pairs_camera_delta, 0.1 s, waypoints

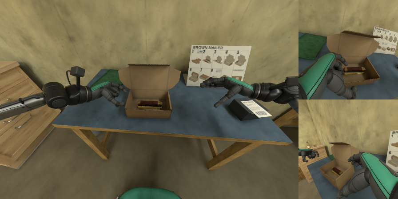R 263 -24 432, -83 46 32, -30 -85 43, 92, tips 15 -7 125, 21 101 125, 4 100 125, -13 100 122, -28 100 105. L -114 -12 447, 79 42 45, 4 69 -72, 44, tips 15 -6 120, 15 -88 121, 6 -44 74, -10 -40 66, -21 -39 60. Base. Head 3 36. Camera 1287, -1 -72 -69

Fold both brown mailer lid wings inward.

R: position x=-18 y=-16 z=+9 rotation rx=-4.8 ry=-2.9 rz=+8.4 grip=+4 thumb thumb_x=+0 thumb_y=-3 thumb_z=-1 index index_x=+0 index_y=+3 index_z=+0 middle middle_x=+0 middle_y=+4 middle_z=+0 ring ring_x=+0 ring_y=+4 ring_z=+0 little little_x=+0 little_y=+3 little_z=-1 | L: position x=-21 y=-17 z=+5 rotation rx=+0.9 ry=+6.9 rz=-6.1 grip=+1 thumb thumb_x=+0 thumb_y=+1 thumb_z=+2 index index_x=+0 index_y=-2 index_z=+3 middle middle_x=+0 middle_y=+0 middle_z=-2 ring ring_x=+0 ring_y=+0 ring_z=-1 little little_x=+0 little_y=+0 little_z=+0 | base forward=+1 left=+0 turn_left=+0.0
